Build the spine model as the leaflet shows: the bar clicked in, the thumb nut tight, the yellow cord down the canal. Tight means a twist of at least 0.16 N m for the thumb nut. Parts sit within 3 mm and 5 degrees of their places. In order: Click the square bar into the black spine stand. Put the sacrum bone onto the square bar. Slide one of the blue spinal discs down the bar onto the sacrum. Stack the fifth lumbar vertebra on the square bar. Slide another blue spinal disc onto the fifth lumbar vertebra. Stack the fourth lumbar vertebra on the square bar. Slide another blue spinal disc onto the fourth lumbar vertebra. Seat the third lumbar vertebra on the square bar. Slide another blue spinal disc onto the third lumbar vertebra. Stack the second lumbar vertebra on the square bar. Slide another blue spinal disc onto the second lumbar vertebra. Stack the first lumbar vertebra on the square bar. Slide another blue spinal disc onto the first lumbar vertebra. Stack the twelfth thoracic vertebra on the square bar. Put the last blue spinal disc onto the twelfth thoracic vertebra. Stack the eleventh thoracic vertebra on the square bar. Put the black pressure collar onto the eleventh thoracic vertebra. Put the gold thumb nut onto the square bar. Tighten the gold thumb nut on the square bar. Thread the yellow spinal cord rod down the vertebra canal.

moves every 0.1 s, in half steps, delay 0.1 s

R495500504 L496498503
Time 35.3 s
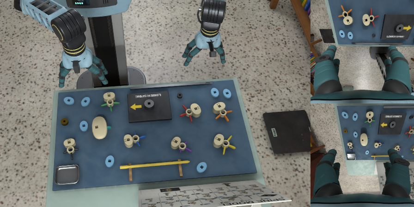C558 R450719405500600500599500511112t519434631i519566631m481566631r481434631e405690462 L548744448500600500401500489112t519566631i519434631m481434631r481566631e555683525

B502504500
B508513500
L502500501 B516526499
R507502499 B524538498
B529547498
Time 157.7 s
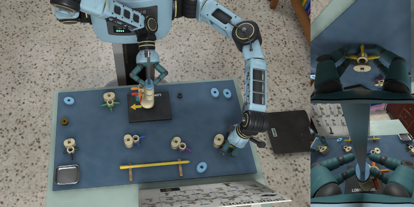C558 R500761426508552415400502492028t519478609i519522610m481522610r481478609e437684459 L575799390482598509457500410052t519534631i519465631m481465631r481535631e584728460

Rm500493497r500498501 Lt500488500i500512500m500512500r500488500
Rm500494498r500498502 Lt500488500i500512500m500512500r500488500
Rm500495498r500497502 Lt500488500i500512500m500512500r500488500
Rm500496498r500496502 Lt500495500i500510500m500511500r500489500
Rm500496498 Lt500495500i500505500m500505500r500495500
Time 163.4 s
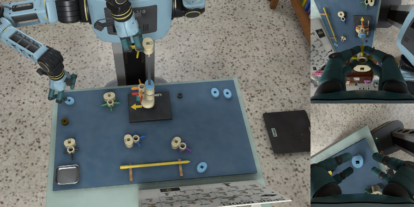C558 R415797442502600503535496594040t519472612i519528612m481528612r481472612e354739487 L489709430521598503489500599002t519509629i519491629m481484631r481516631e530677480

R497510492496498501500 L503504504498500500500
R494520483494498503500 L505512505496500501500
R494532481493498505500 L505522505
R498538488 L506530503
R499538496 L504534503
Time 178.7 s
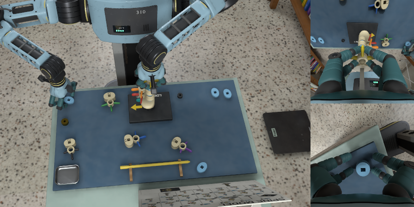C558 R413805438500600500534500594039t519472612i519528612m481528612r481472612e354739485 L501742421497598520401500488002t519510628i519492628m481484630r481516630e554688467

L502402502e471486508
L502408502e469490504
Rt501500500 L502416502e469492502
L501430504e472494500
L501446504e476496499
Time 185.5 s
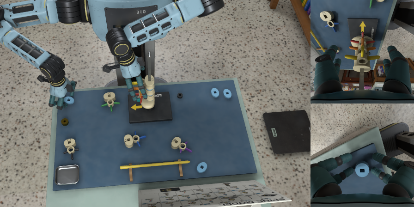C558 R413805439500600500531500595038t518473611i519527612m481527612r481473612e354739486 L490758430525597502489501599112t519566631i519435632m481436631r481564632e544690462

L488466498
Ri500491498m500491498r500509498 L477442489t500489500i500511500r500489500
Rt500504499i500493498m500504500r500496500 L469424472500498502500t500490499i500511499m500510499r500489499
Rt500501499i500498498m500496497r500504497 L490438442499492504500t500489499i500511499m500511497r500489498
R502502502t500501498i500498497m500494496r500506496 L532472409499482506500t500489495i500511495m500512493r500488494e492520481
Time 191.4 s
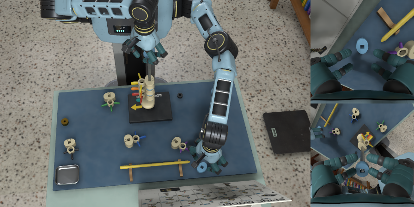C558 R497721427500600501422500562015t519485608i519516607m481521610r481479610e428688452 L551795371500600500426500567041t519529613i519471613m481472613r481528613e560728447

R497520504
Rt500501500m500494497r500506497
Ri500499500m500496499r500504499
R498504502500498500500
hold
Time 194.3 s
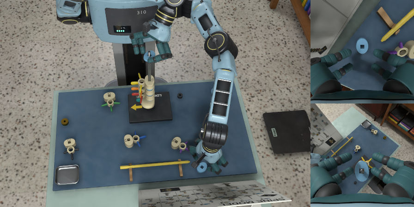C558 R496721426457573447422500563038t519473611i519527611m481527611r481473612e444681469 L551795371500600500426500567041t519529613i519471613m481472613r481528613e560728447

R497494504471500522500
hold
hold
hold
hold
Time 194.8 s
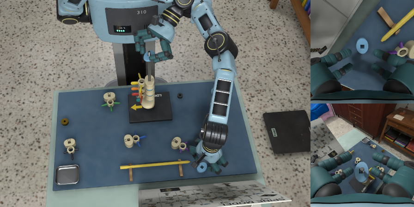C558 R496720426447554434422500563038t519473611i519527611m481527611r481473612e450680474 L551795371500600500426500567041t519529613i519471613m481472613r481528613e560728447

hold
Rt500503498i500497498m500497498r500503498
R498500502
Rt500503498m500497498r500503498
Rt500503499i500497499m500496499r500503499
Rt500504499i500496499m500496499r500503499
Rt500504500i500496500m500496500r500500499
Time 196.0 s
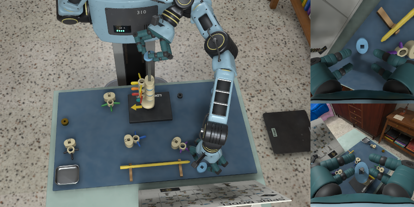C558 R496720426447554434422500563024t519480607i519520607m481522609r481476609e450680474 L551795371500600500426500567041t519529613i519471613m481472613r481528613e560728447

Ri500497499
hold
Rt500497502i500504503m500499501r500504500
R498496502500498500500i500504503m500498501
R500496502500490500500r500505500
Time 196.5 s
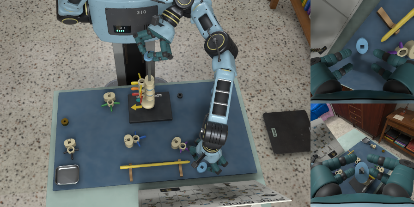C558 R496720426447554434422500562019t519482608i519517607m481522609r481477609e450680474 L551795371500600500426500567041t519529613i519471613m481472613r481528613e560728447

R500496502498476500500r500506499
R500498500498460498500m500496499
R500498500498448498500m500495498r500506498
R502500500498438498500m500494497
R504500501498434498500r500506497e413488474
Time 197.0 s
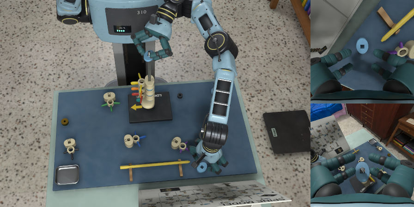C558 R497720426464553424410501543024t519480609i519520609m481523611r481478611e443678474 L552795371500600500426500567041t519529613i519471613m481472613r481528613e560728447

R504500501498434498500m500494496r500507497e407500457
R504498501498436498500m500493496
R504498501498444498500r500507496
R504500503500454498500m500493496r500508496
R502510502500472498500m500492495
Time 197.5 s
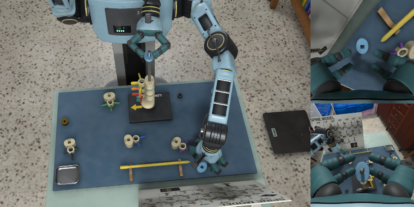C558 R499720425501552415400503501024t519480609i519520609m481522610r481478611e425677468 L551795371500600500426500567041t519529613i519471613m481472613r481528613e560728447

R502520502r500508495
R500534502
R499544504500498500500m500492495r500509494
R499564504m500491495
R499582506r500509494
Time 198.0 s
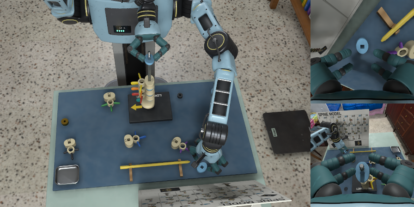C558 R500725425509552415400503492024t519480609i519520609m481522610r481478610e421678465 L551795371500600500426500567041t519529613i519471613m481472613r481528613e560728447

R501598506m500490495r500510495
R501602508
R501596508m500489494r500510494e544514486
R501584508
R501562508m500488494r500510494
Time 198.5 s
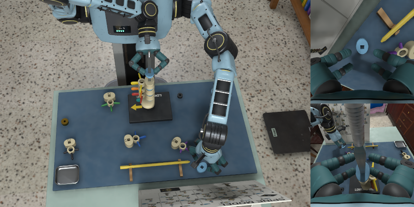C558 R500744425509552415400503492024t519480609i519520609m481522610r481479610e428681462 L551795371500600500426500567041t519529613i519471613m481472613r481528613e560728447

R501544508
R501524506m500488493
R501512506m500487493r500510494
Rm500487492
Rm500486492r500511494
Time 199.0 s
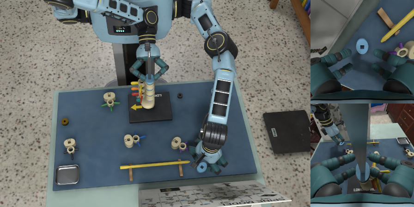C558 R500752425509552415400503491024t519480609i519520609m481523610r481479609e432682460 L551795371500600500426500567041t519529613i519471613m481472613r481528613e560728447

hold
Rm500485491
Rt500492503i500508503m500492496r500503498
Rm500493497r500501499
Rt500493503m500494498r500501500
Rm500495498r500500501
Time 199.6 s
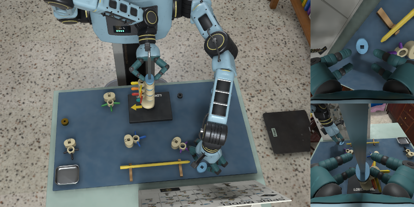C558 R500752426509552415400503491034t519474611i519524611m481523610r481478610e432682460 L551795371500600500426500567041t519529613i519471613m481472613r481528613e560728447

Ri500502501m500496498r500499501
Rm500497498r500498501
Rm500498499r500497501
Rm500498499r500496501
Rm500499499r500496501
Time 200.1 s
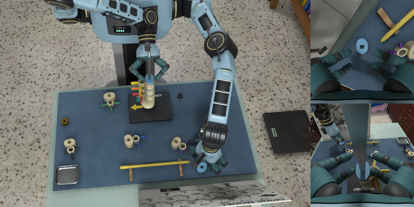C558 R500752426509552415400503491040t519472612i519528612m481524611r481476611e432682460 L551795371500600500426500567041t519529613i519471613m481472613r481528613e560728447

Rm500499500
Rm500500499r500498501
R500496502m500501500
R498494512506500501500
R496488528520500503500m500501500
R493480550538500503500
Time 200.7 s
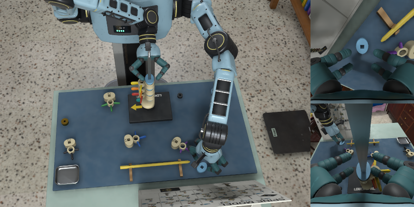C558 R501752426509553416400503491040t519472612i519528612m481526611r481472612e432682460 L551795371500600500426500567041t519529613i519471613m481472613r481528613e560728447

R490472571554500505500m500501501
R486464577554498505500m500502501
R479456568540498503500
R452464544532496502500
R409488516536496503500
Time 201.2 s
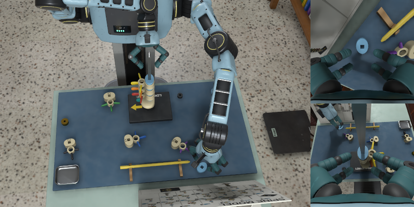C558 R499747439508575435400503491040t519472612i519528612m481528612r481472613e424683458 L551795371500600500426500567041t519529613i519471613m481472613r481528613e560728447

R367514496550494505500e345558467
R341532483559492508500e322584472 L496498501
R333544478565490509500e324602485
R340560477567490511500e345612498
R368584474567490511500
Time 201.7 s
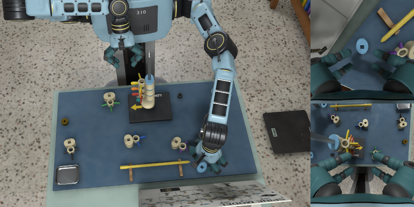C558 R475749439508592463401504487040t519472612i519528612m481528612r481472613e394694454 L551795371500600500426500567041t519529613i519471613m481472613r481528613e560728447

R411618468567490513500
R460642464565490513500
R501654466561490514500
R524644475549492513500e562562432
R530620486531494508500e560548445
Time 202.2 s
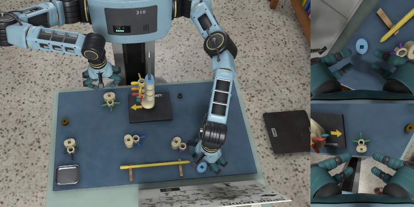C558 R458772434502600509402504481040t519472612i519528612m481528612r481472613e383714448 L551795371500600500426500567041t519529613i519471613m481472613r481528613e560728447

R525582493516498504500e543530465
R514546500
hold
hold
hold
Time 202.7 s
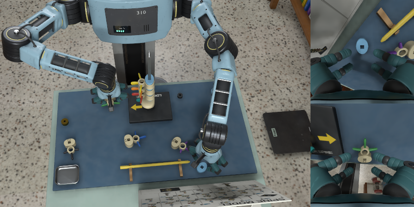C558 R462788432498597524402503480040t519472612i519528612m481528612r481472613e391721440 L551795371500600500426500567041t519529613i519471613m481472613r481528613e560728447

hold
hold
hold
hold
R502498500
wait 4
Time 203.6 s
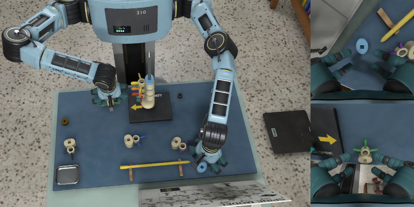C558 R463788432498597523402503480040t519472612i519528612m481528612r481472613e391721440 L551795371500600500426500567041t519529613i519471613m481472613r481528613e560728447

Rt500498502i500502502m500502502r500498502
Rt500490511i500510511m500510511r500490511
Rt500477517i500524517m500524517r500476517
Rt500469516i500532516m500532516r500468516
Rt500475509i500528510m500528510r500472510
Rt500486503
Rt500493500i500509501m500509501r500491501
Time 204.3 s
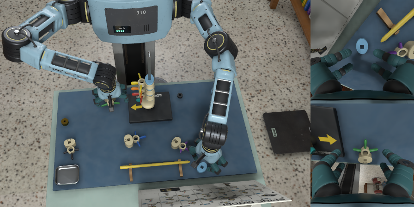C558 R463788432498597523402503480092t519445631i519553630m481553630r481447630e391721440 L551795371500600500426500567041t519529613i519471613m481472613r481528613e560728447

Rr500496500
hold
Rt500511500i500488500m500488500r500512500
hold
Rt500511499r500510499
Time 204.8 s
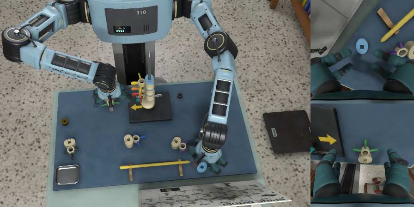C558 R463788432498597523402503480106t519440632i519561632m481561632r481439632e391721440 L551795371500600500426500567041t519529613i519471613m481472613r481528613e560728447

Rt500510499i500491499m500491499r500509499
Rt500511499i500490499m500490499r500510499
Rt500512500i500490499m500489499r500511499
Rt500511501i500489500m500489500r500511500
Rt500506500i500490500m500495500r500505500
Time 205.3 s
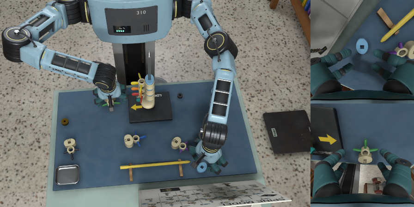C558 R463788432498597523402503480076t519455631i519547631m481547631r481453631e391721440 L551795371500600500426500567041t519529613i519471613m481472613r481528613e560728447

Rt500504500i500495500m500495500r500506500
Rt500502500i500495500m500495500r500505500
Rt500504500i500496500m500494500r500506500
Rt500501500i500498500m500497500r500503500
hold
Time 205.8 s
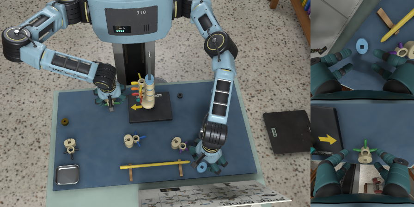C558 R463788432498597523402503480058t519464631i519537631m481538631r481462631e391721440 L551795371500600500426500567041t519529613i519471613m481472613r481528613e560728447

hold
R498506500498500502500
R492520497496498503500
R491534495493498505500
R490546497
R494546499
R496540503
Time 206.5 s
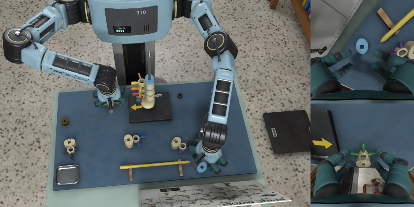C558 R461793431496598521402501479058t519463631i519537631m481537631r481463631e392722439 L551795371500600500426500567041t519529613i519471613m481472613r481528613e560728447

R497528506
hold
hold
R500500502
hold
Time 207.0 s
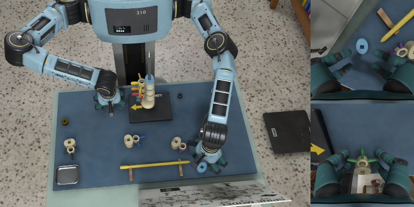C558 R461799431496598520402500479058t519463631i519537631m481537631r481463631e392724439 L551795371500600500426500567041t519529613i519471613m481472613r481528613e560728447

hold
Rt500512500i500488500m500488500r500512500
hold
Rt500512500i500488500m500488500r500512500
Rt500512500i500487500m500488500r500512500
Rt500512500i500487500m500488500r500512500
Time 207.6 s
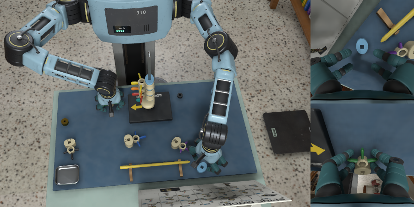C558 R461799431496598520402500479035t519475631i519526631m481526631r481474631e392724439 L551795371500600500426500567041t519529613i519471613m481472613r481528613e560728447

Rt500511500i500488500m500488500r500512500
Rt500503499i500495499m500494499r500505499
Rt500507497i500488495m500487495r500513495
Rt500512494i500481490m500478490r500522490
Rt500515492i500477487m500473486r500527486
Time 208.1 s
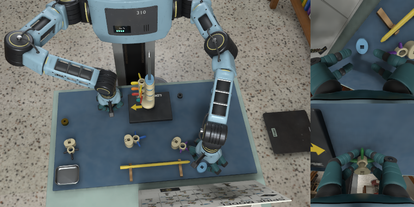C558 R461799431496598520402500479007t519488630i519511629m481517631r481483631e392724439 L551795371500600500426500567041t519529613i519471613m481472613r481528613e560728447

Rt500512494i500481490
Rt500511495i500482491
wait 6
R500486502
R500462502
R504428501500508500500
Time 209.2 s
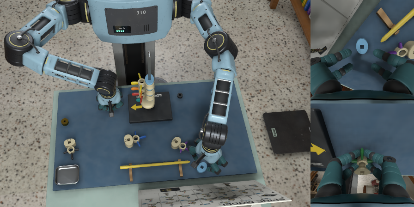C558 R461798431496598520402500479002t519491628i519509628m481516631r481484631e392724439 L551795371500600500426500567041t519529613i519471613m481472613r481528613e560728447

R510394497500518500500
R515368494500538500500e500444518
R517352492500558500500e499438522
R515346492502572500500e498434528
R515342496502580500500
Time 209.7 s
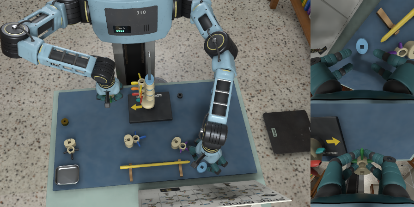C558 R463778430500598520400500496002t519491628i519509628m481516630r481484631e390716442 L551795371500600500426500567041t519529613i519471613m481472613r481528613e560728447

R514342498502584500500
R518342502502586500500
R519342507502586500500
R521342509502584500500e521430537
R523340511500584500500
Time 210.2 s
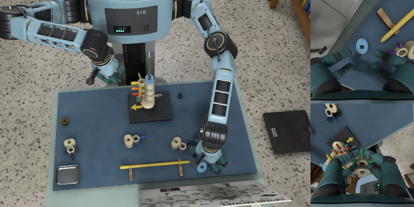C558 R466746429511598518414501551002t519491628i519509628m481516630r481484631e390703449 L551795371500600500426500567041t519529613i519471613m481472613r481528613e560728447

R524342513500584500500
R532344516500586500500
R544350516502586500500
R565378511502578500500
R590420504500566500500e598450525
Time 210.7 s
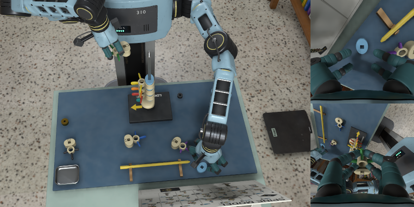C558 R472714431519598509458500591002t519491628i519509628m481516630r481484631e398689457 L551795371500600500426500567041t519529613i519471613m481472613r481528613e560728447

R595470497500548500500e591468512
R584510493
R555528493498514498500
R527524495
hold
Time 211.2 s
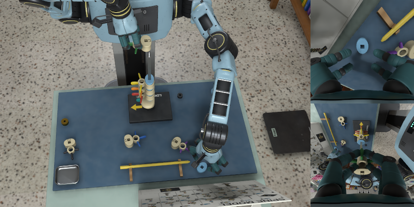C558 R489707430520598503488500599002t519491628i519509628m481516630r481484631e413682460 L552795371500600500426500567041t519529613i519471613m481472613r481528613e560728447

hold
hold
hold
R500504500500500498500 L501516504
R500508500501500496500 L501532506500498500500t500497499i500504499m500504499r500497499
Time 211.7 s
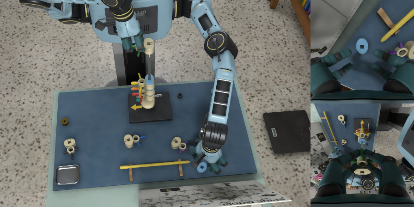C558 R490709430521598502489500599002t519491628i519509628m481516630r481484631e413682459 L551795371500600500426500567041t519529613i519471613m481472613r481528613e560728447

R502510500501500494500 L503544508t500499500i500500499m500499500r500501500
R502512500 L503546508t500498499i500503499m500503499r500497499
R500520502501500496500 L501540506t500501500i500499500m500499500r500501500
R500528502 L499532506500500498500t500499499i500502499m500503499r500498499
R498534502 L499520504t500498498i500503498m500503498r500497498
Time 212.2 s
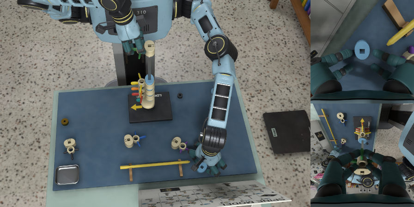C558 R490712429524597502489500599002t519491628i519509628m481516630r481484631e412683459 L552804372500600500425500566038t519527612i519473612m481473612r481527613e560732447

R498538502 Lt500498498
R498540502 L500504502500500500500t500501500i500498500m500498500r500501500
R500542502
R500550502t500510496i500483491 Li500497501r500502501
R500562502 Lr500502501
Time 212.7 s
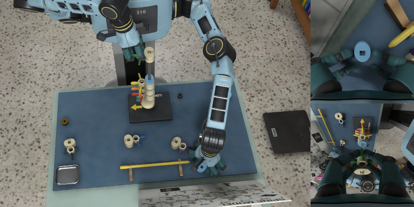C558 R490720429524597502489500599002t519491628i519509628m481516630r481484630e409685457 L552805372500600500425500566037t519527611i519474611m481474611r481527611e560733446

R500586502 Lm500498501
R500608500e482520483 Lm500497501r500502501
R500616502 Lt500502501i500498501
R500608502
R500584502
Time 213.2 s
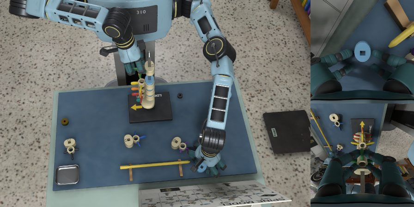C558 R490739429524597502489500599002t519491629i519509628m481516630r481484630e405688454 L552805372500600500425500566037t519527611i519473611m481473611r481527611e560733446

R500556502 Li500498501r500503501
R500530502
Lm500497501
Lt500502501
Li500498501
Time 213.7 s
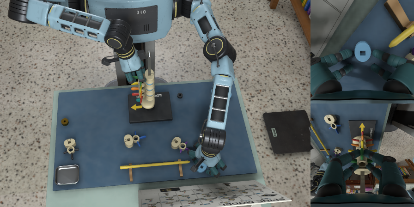C558 R490749430524597502489500599002t519491629i519509628m481516630r481484630e404691452 L552805372500600500425500566038t518527611i519473611m481473611r481527612e560733446

R500500502 Lt500502502i500498502
Lm500497502
Rt500505498i500491496m500487495r500514495 Lt500491498i500509498m500509498r500491498
Rt500499500i500499500m500501500r500501500
Rt500498500i500502500m500502500r500498500 Lt500492497m500509497r500491497
Rt500496500i500504500m500504500r500496500 Lt500498498i500496500m500507498r500493498
R500500502t500488501i500513501m500510500r500489500 Lt500497498i500505497m500502498r500498498
Rt500475502i500527502m500524500r500476500 Lt500496498i500506497m500502498r500498498
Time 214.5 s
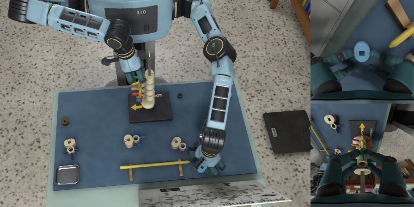C558 R490749430524597502489500599007t519488629i519511629m481518631r481482631e404691452 L552805372500600500425500566028t518521610i519477611m481481610r481519609e560733446

Rt500478502i500523502m500521500r500480500 Lt500496498i500508497r500499498
Rm500512500r500489500 Lm500501499
Rm500503500
Rt500498500i500503500m500499500
hold
